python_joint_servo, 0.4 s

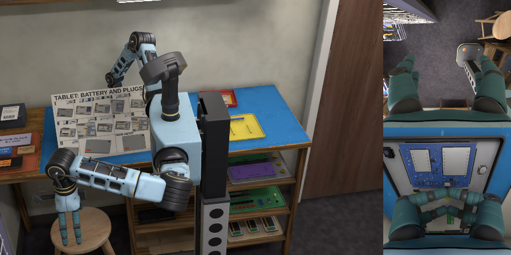R joints -10 127 -55 98 -28 32 44, 258 -610 861, 5 0 -100, -2 100 0, 0, tips 19 -6 109, 19 7 109, -19 6 110, -19 -7 109. L joints -1 120 20 96 123 -103 106, 387 409 1190, 0 0 -100, 0 -100 0, 112, tips 19 66 131, 19 -66 131, -19 -66 131, -19 66 131. Torso joints 690. Base. Camera 207 1409 2227, -13 -80 -59, -99 16 1
right.servo_j([-0.178, 2.210, -0.967, 1.704, -0.492, 0.566, 0.767])
right.gripper.move(0.000)
right.move_thumb(0.019, -0.006, 0.109)
right.move_index(0.019, 0.007, 0.109)
right.move_middle(-0.019, 0.006, 0.110)
right.move_ring(-0.019, -0.007, 0.109)
left.servo_j([-0.013, 2.101, 0.356, 1.679, 2.154, -1.805, 1.850])
left.gripper.move(0.112)
left.move_thumb(0.019, 0.066, 0.131)
left.move_index(0.019, -0.066, 0.131)
left.move_middle(-0.019, -0.066, 0.131)
left.move_ring(-0.019, 0.066, 0.131)
torso.move(0.690)
base.move(0.000, 0.000, 0.000)

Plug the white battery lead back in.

right.servo_j([-0.134, 2.213, -1.017, 1.726, -0.483, 0.547, 0.736])
right.move_thumb(0.019, -0.004, 0.107)
right.move_index(0.019, 0.003, 0.107)
right.move_middle(-0.019, 0.003, 0.107)
right.move_ring(-0.019, -0.003, 0.106)
